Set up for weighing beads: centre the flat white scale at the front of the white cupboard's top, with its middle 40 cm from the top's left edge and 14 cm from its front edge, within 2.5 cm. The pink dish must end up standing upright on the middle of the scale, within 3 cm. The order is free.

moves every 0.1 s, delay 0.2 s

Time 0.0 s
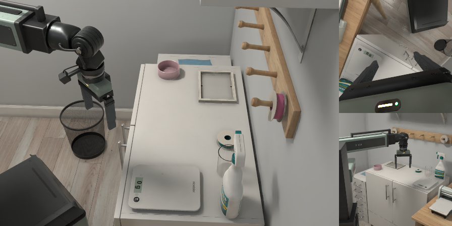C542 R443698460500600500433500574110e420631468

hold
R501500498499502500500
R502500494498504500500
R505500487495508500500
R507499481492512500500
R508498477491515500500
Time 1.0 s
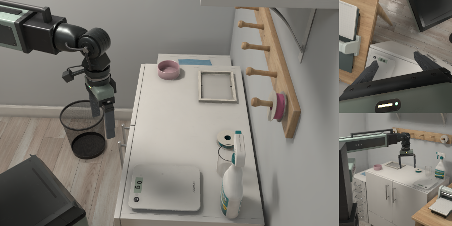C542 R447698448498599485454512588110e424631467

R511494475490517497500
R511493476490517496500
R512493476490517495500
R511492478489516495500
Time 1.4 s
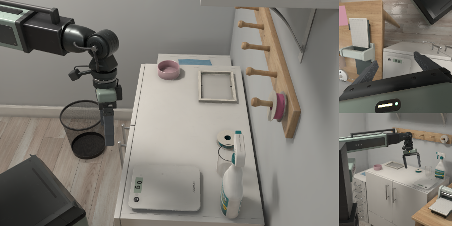C542 R452695438496596472478527594110e430631465

R512492478489516495500
R512492479490516494500
R513491479490516492500
R513490480491516492500
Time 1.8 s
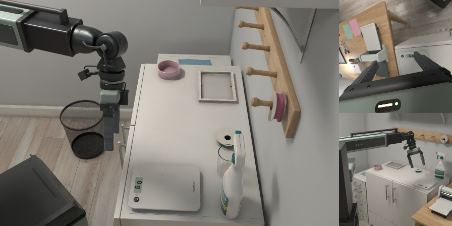C542 R457692429495591459503541591110e436631464

R513490481491516492500
R513490481491515491500
R513490482490515490500
R514490483491515490500
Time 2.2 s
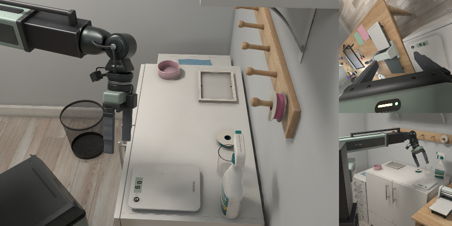C542 R462689420494586449529550581110e442631463

R515490484492514490500
R515489485492514489500
R514489486492514488500
R515490486492514488500
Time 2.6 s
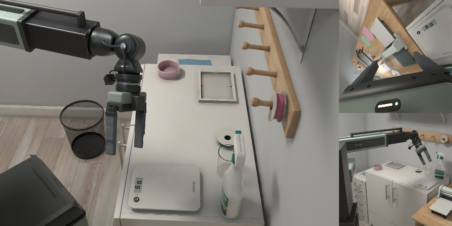C542 R468685413494580440553553566110e447631461

R515490487493514488500
R515491488493514487500
R515491489493513487500
R515491489494513487500
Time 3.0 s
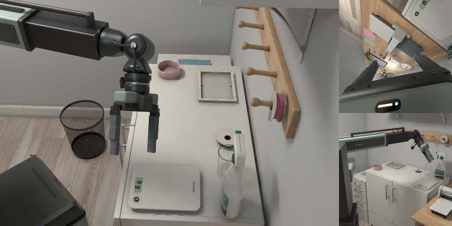C542 R474681408494574433574548547110e453631460

R515492490494513486500
R516492491494513486500
R516493492495513485500
R516494492495512485500
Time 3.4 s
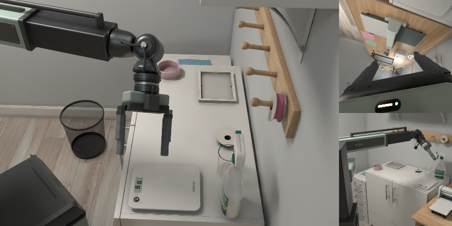C542 R480678403495569428590535527110e459631459

R515495493496512485500
R515496494497512486500
R515496495497512486500
R512497497498509488500
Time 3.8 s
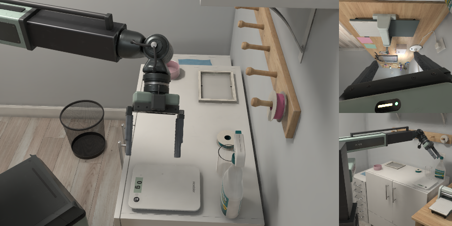C542 R487675400495566425598516508110e465631458

R508498499499506491500
R504499499499504495500
hold
hold
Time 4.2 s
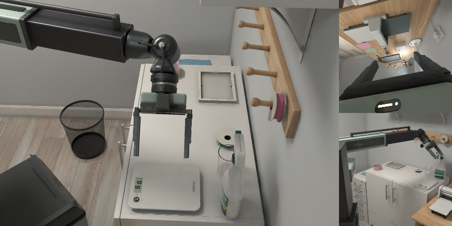C542 R491674399496564424600501495110e470631457

R500500500
hold
R500502500
R500505500
R500509500e500509500
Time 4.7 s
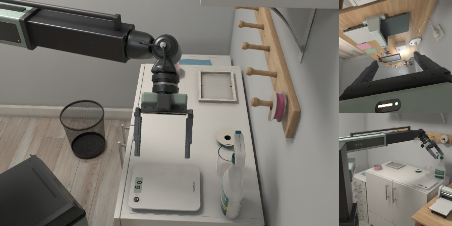C542 R492674399496564424600500494110e471631457

R500514500e500513500
R500519500e500518500
R500523500e500522499
R500527500e500523498
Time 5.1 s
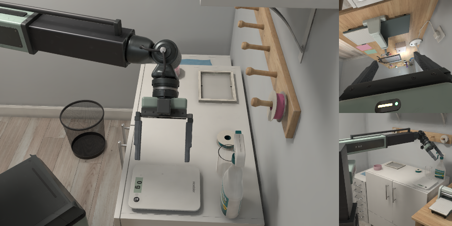C542 R492679399496564423600500495110e471635457

R500530500e499523497
R500529500e500523497
R500527500e500523499
R500526500e500523499
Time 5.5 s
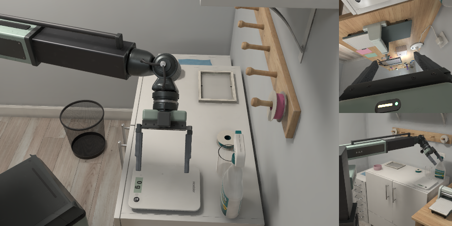C542 R492690399496565425600500495110e471645457

R500526500e500523500
R500526500e500523500
R500526500e500523500
R500526500e500523500
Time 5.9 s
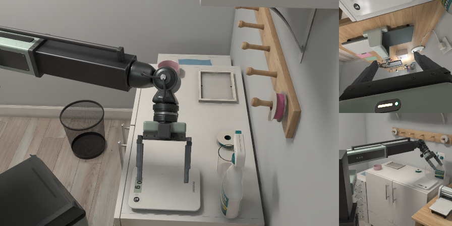C542 R492700399496566425600500495110e471655456

R500526500e500523500
R500526500e499523500
R500527500e499523499
R500527500e499523499
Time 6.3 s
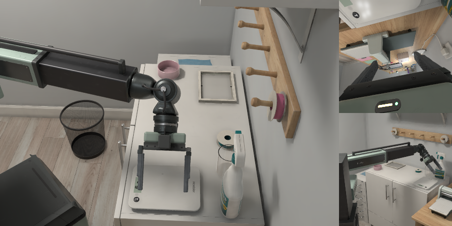C542 R492710399496566425600500495110e471665456

R500526500e499523500
R500526501e500523500
R500526501e500523500
R500526500e500523500
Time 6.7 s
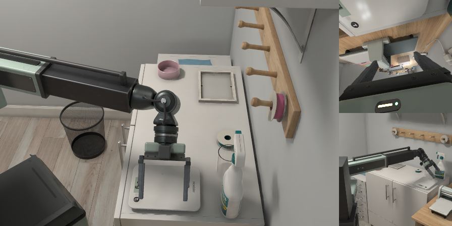C542 R492720399496566425600500495110e471675456

R500526500e500523499
R500526500e500523499
R500526500e499523500
R500524500e500523500
